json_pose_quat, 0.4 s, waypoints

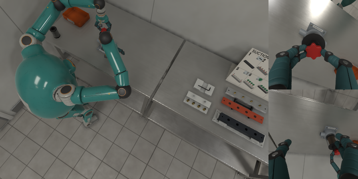R 448 -139 1156, 28 20 -94, -55 83 1, 122, tips 0 -71 145, 12 68 146, -12 68 146. L 528 90 1104, 0 1 -100, -70 71 1, 36, tips 0 28 145, 12 -25 146, -12 -24 146. Base. Camera 98 -716 2088, 27 27 -92, 76 -64 4
{"right": {"position": [0.448, -0.139, 1.156], "rotation": [0.167, -0.283, 0.943, 0.055], "gripper": 0.122, "thumb": [0.000, -0.071, 0.145], "index": [0.012, 0.068, 0.146], "middle": [-0.012, 0.068, 0.146]}, "left": {"position": [0.528, 0.090, 1.104], "rotation": [0.000, 0.380, -0.925, -0.003], "gripper": 0.036, "thumb": [0.000, 0.028, 0.145], "index": [0.012, -0.025, 0.146], "middle": [-0.012, -0.024, 0.146]}, "base": [0.000, 0.000, 0.000]}

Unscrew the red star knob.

{"right": {"thumb": [0.000, -0.070, 0.145], "index": [0.012, 0.069, 0.146], "middle": [-0.012, 0.069, 0.146]}, "left": {"position": [0.528, 0.091, 1.105], "rotation": [0.000, 0.541, -0.841, -0.002], "gripper": 0.021, "thumb": [0.000, -0.003, 0.130], "index": [0.012, 0.004, 0.135], "middle": [-0.012, 0.004, 0.135]}}
